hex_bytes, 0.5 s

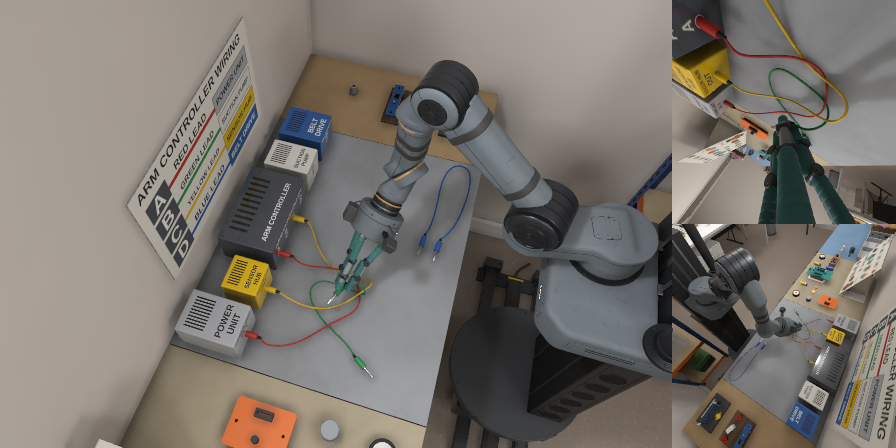R 8 1079 483, -44 72 -54, 45 70 56, 16. Camera 1963, -1 86 51, 100 1 0

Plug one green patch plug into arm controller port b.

A938E97137FDC79CB0EF7
